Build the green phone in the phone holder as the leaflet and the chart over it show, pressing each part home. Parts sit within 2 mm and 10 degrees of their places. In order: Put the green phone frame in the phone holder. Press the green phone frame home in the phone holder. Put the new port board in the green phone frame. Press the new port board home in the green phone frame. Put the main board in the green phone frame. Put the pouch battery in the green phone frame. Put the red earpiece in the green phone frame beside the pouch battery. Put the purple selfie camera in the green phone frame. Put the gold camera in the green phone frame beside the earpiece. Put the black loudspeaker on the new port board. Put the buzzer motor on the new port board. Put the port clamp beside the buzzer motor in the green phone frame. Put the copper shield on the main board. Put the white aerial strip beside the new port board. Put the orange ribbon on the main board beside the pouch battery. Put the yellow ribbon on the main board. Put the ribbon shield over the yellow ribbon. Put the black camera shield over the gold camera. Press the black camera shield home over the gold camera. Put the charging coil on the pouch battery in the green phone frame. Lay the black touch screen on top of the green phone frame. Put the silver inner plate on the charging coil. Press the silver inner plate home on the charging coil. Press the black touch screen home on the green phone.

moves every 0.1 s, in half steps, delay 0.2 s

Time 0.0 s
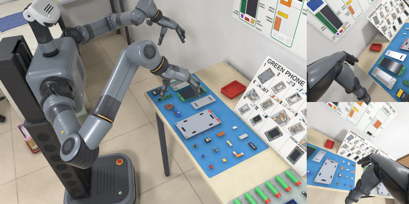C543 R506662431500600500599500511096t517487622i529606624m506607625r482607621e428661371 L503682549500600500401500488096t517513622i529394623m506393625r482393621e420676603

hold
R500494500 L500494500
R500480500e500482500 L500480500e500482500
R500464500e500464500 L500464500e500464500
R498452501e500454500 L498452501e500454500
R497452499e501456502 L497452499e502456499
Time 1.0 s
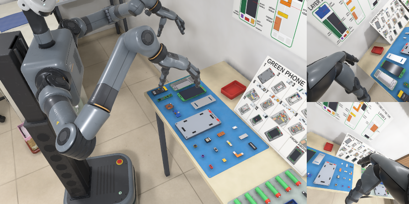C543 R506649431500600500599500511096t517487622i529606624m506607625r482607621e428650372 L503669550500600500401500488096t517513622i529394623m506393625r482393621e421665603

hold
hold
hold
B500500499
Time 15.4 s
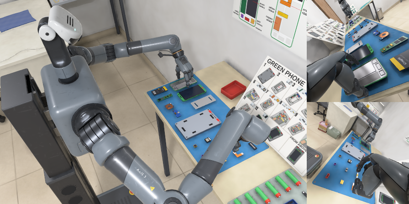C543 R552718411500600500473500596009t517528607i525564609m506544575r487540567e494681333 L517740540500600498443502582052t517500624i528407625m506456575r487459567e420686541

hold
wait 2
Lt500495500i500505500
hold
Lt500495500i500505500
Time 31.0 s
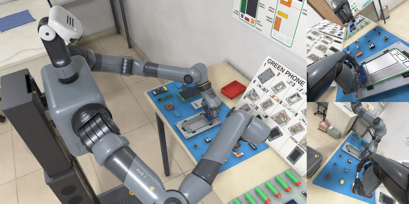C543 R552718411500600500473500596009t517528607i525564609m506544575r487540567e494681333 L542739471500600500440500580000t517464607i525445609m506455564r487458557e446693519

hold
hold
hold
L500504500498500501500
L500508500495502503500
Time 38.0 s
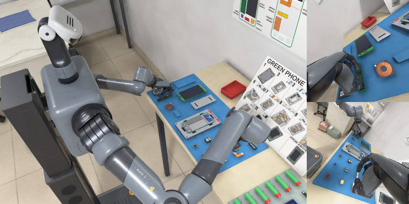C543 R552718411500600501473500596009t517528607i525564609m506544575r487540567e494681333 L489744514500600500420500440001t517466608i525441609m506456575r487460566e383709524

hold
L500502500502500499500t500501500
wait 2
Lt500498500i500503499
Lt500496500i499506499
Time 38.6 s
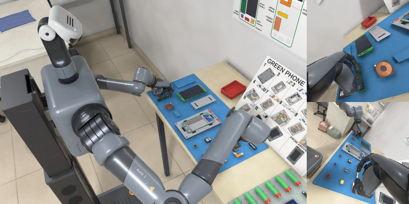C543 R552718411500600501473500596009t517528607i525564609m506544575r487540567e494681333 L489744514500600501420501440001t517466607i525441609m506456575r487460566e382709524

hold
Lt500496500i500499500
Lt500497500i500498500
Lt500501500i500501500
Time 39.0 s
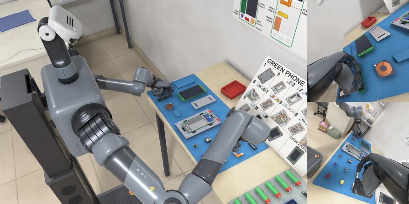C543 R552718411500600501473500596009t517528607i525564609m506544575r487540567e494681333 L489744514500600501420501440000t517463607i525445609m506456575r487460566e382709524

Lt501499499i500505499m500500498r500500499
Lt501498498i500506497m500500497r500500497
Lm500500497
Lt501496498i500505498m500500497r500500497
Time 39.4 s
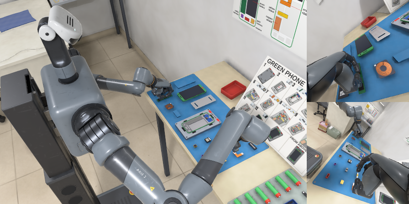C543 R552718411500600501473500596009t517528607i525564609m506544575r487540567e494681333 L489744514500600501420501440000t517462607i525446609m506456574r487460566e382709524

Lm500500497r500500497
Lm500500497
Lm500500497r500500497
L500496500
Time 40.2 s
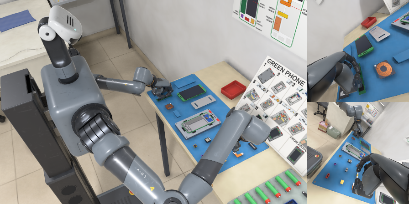C543 R552718411500600500473500596009t517528607i525564609m506544575r487540567e494681333 L489743514500600501420501440000t517463607i524447609m506456567r487459559e383709524

L557480424
L572488406m500499499r500499499e606526467
L578496396e612520457
L578500393e610514446
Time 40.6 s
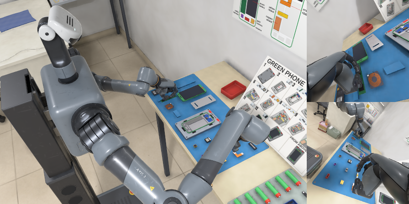C543 R552718411500600500473500596009t517528607i525564609m506544575r487540567e494681333 L497738504500600501420501440000t517463607i524447609m506456564r487458557e395713521

L578500396497500499500e602506441
L569502405e590498444
L559506419
L540508446
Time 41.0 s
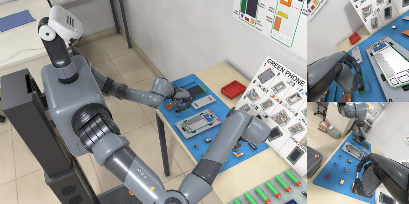C543 R552718411500600500473500596009t517528607i525564609m506544575r487540567e494681333 L516738479500600500420500440000t517463607i524447609m506455563r486458556e423716507

L522508471
L510506489
L501504497
hold
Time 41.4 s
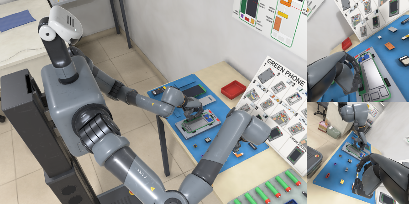C543 R552718411500600500473500596009t517528607i525564609m506544575r487540567e494681333 L523739469500600500420500440000t517463607i524447609m506455563r486458556e429715502

L498502501
hold
hold
L500500500
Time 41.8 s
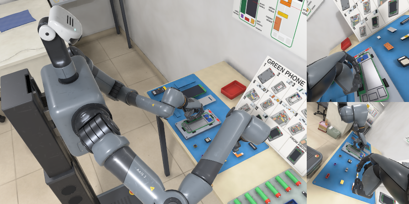C543 R552718411500600501473500596009t517528607i525564609m506544575r487540567e494681333 L523740469500600500420500440000t517463607i524447609m506455563r486458556e429715502

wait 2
L502504499503500498500
L503508501506502494500
L501510502
L499508503
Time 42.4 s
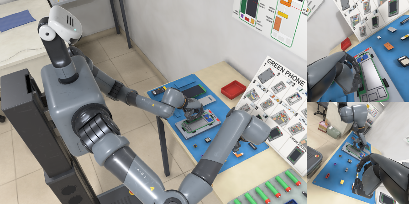C543 R552718411500600501473500596009t517528607i525564609m506544575r487540567e494681333 L524740469501600501420501440000t517463607i524447609m506455563r486458556e429715501

L500506500
L500506500
L500508500
L500508500
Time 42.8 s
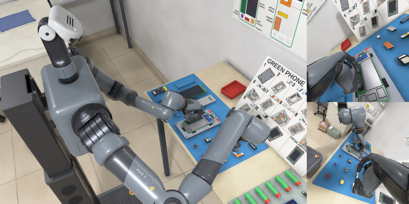C543 R552718411500600500473500596009t517528607i525564609m506544575r487540567e494681333 L524742469503600503420504441000t517463607i524447609m506455563r486458556e428715502

L500508500
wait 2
L500504500t500498500i500502499
L500500500t500500501i500501500
L500498500t500501500i500499500
Lt500502500i500498500
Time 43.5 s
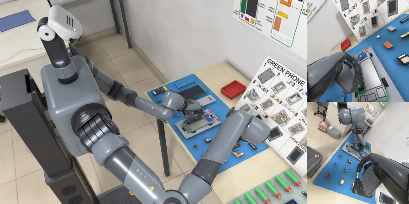C543 R552718411500600501473500596009t517528607i525564609m506544575r487540567e494681333 L524742469503600503420504441000t517463607i524447609m506455563r486458556e428715502

L500494500t500503500i500497500
L500488500t500502500
L500482500i500497500m500501503r500501503
L500482500t500499500m500500506r500502506
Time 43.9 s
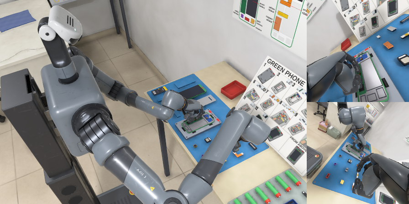C543 R552718411500600501473500596009t517528607i525564609m506544575r487540567e494681333 L524741469503600503420504441000t517465607i525445609m506455563r486458556e428715502

Lm500500506r500502508
L498496501m500500506
Lm500500505r500500504
Lm500500504
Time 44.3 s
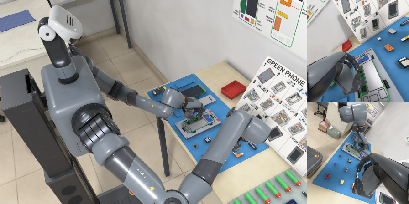C543 R552718411500600501473500596009t517528607i525564609m506544575r487540567e494681333 L524739469503600503420504441000t517465607i525442609m506456569r487460563e429715502

L499498503500502500500t500503500i500497500m500500503r500500502
L493492511500510500500t500509500i501492500
L484484524500520500500t500513501i501487500
L467484550501534502500t500513501i501487500e450490569
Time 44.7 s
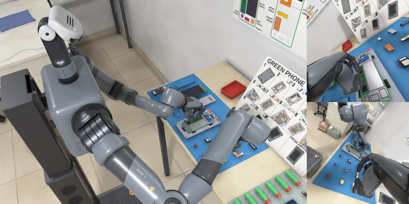C543 R552718411500600501473499596009t517528607i525564609m506544575r487540567e494681333 L524738469503600502419504442002t517466607i525440609m506456574r487460566e429715502

L451488571501548502500t500510502i501491500
L442494586499560503500t500505500
L438498591499566503500
L436498592499568503500
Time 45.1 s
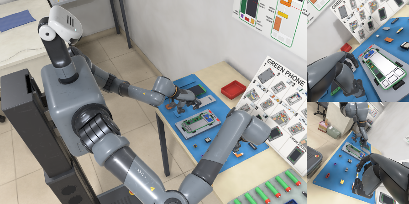C543 R552718411500600501473499596009t517528607i525564609m506544575r487540567e493681333 L516735481503600502406503467023t517481609i526426609m506456575r487460567e419713515

L435500590499570503500e397410594
L436500592499570503500
L434500593499568503500
L435502594499566503500
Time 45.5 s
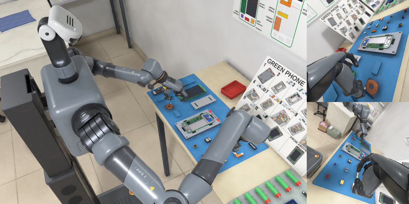C543 R552718411500600501473499596009t517528607i525564609m506544575r487540567e494681333 L502735500502600502402501518025t517482608i526425609m506456575r487460567e396700535

L439504592499566503500
L447512583498560504500e483440519
L457520568498552504500
L473524544498538501500
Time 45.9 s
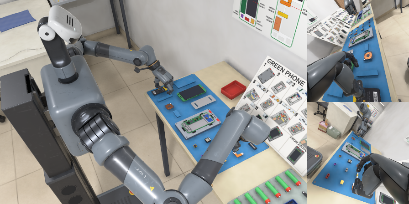C543 R552718411500600501473499596009t517528607i525564609m506544575r487540567e494681333 L489736520501600502422500562025t517482608i526425609m506456575r487460567e384675547

L488520523498524501500
L495514508499512503500
L498506501
hold
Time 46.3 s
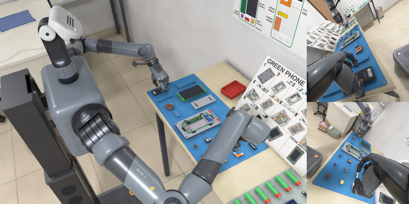C543 R552718411500600500473500596009t517528607i525564609m506544575r487540567e494681333 L484740528501600500439500580025t517482608i526425609m506456575r487460567e384674548

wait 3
L500500500
hold
hold
L500506500
L498512501
L499512503
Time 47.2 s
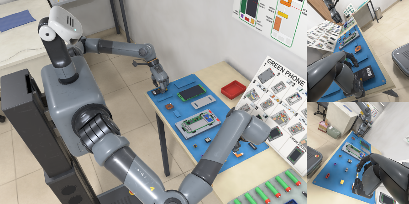C543 R552718411500600500473500596009t517528607i525564609m506544575r487540567e494681333 L483741528500600500440500580025t517482608i526425609m506456575r487460567e385674548

L499510503
hold
L500504500
hold
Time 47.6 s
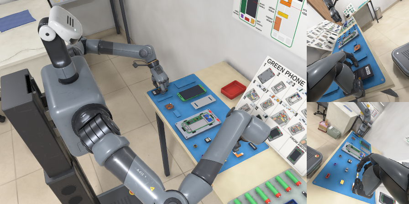C543 R552718411500600500473500596009t517528607i525564609m506544575r487540567e494681333 L483743528500600500440500580025t517482608i526425609m506456575r487460567e385675548

hold
hold
Lt500495500i499505500
hold
Li499505500
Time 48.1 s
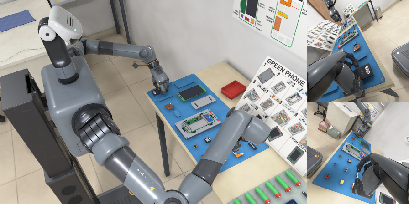C543 R552718411500600500473500596009t517528607i525564609m506544575r487540567e494681333 L483744528500600500440500580024t517482608i526426609m506456575r487460567e385676548

hold
Lt501501499i500502499
Lt501498499i500505498m500500497r500500497
hold
Lt500495498i500505498m500500497r500500497
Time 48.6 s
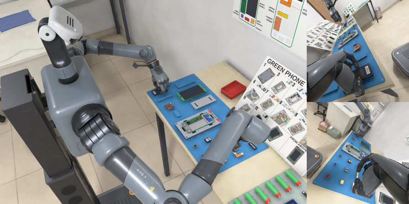C543 R552718411500600500473500596009t517528607i525564609m506544575r487540567e494681333 L483744528500600500440500580020t517479608i526430609m506456575r487460567e385676548

Lm500500497r500500497
Lt500495498m500500497r500500497
L500496500m500500497r500500497
L500492500m500500497r500500497
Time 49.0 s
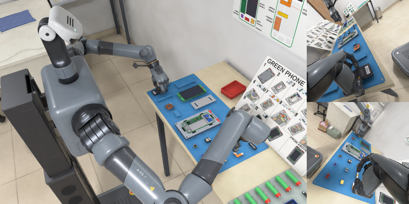C543 R552718411500600500473500596009t517528607i525564609m506544575r487540567e494681333 L483744528500600500440500580019t517479608i526430609m506456570r487460562e385676548

L501486497
L505480492m500500497r500499497
L514476477
L527476459m500500497
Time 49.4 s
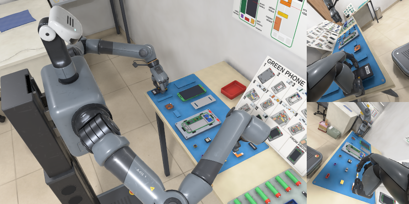C543 R552718411500600500473500596009t517528607i525564609m506544575r487540567e494681333 L484742528500600500440500580019t517479608i526430609m506456567r487460559e385675548

L542480438m500499498r500499499
L556488418
L563494407
L564498404
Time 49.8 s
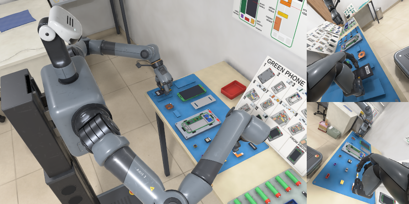C543 R552718411500600500473500596009t517528607i525564609m506544575r487540567e494681333 L490737517500600500440500580020t517479608i526430609m506455564r487458557e389677548

L564500404
L564500404
L564498404
L564498404
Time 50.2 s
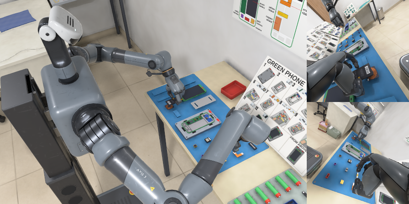C543 R552718411500600500473500596009t517528607i525564609m506544575r487540567e494681333 L506737494499600500440499580020t517479608i526430609m506455564r487458557e410688543

L564500404
L564502404
L557502412
L548504427
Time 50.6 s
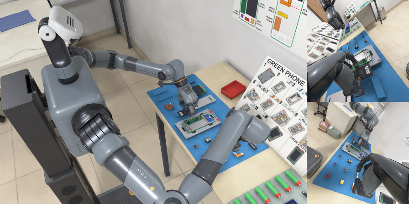C543 R552718411500600500473500596009t517528607i525564609m506544575r487540567e494681333 L518737476499600501440499580020t517479608i526430609m506455564r487458557e423692536

L535506449
L521506469
L510506485
L504504495499498498500
